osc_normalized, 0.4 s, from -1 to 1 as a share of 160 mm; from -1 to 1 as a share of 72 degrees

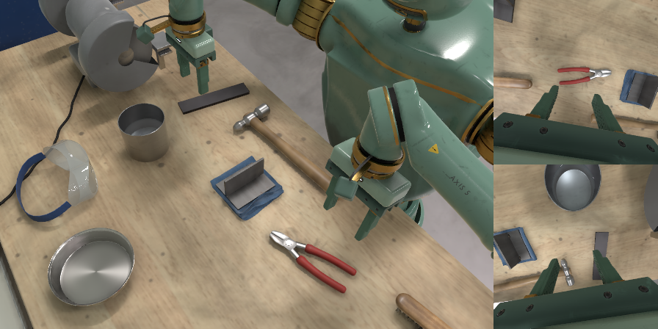R 421 -282 152, 1 -1 -100, -2 -100 0, 60. L 425 159 160, 18 -1 -98, -2 -100 1, 60. Camera 779 351 747, -39 -50 -78, -78 62 0

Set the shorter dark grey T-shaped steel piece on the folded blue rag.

done
